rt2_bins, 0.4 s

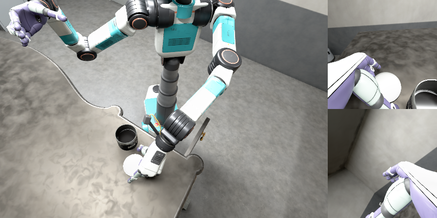R 309 -475 1359, 75 66 7, 64 -75 13, 93, tips 15 -10 122, 21 103 119, 4 105 123, -13 105 119, -28 101 98. L 621 -292 1030, -24 -48 -84, -91 41 3, 61, tips 15 7 122, 16 -101 119, 6 -36 87, -9 -31 78, -18 -32 70. Camera 796 -270 1630, -53 17 -83, 21 98 7

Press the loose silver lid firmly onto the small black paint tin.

0 128 128 128 128 128 128 0 128 128 128 128 128 128 128 128 128 128 128 128 128 128 128 128 128 120 128 128 128 89 128 128 128 128 128 128 128 128 128 128 128 128 128 128 128
